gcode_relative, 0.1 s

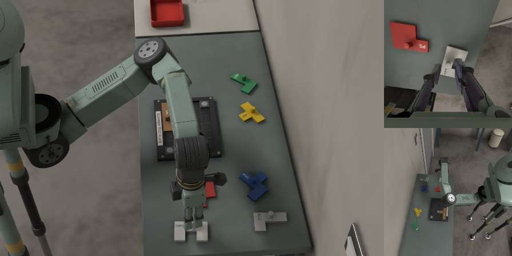R 573 -261 954, 0 0 -100, 9 -100 0, 32. Base. Camera 426 -1115 2262, 11 65 -75, 98 -17 0

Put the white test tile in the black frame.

G91 G1 X0.3 Y-0.3 Z-3.5
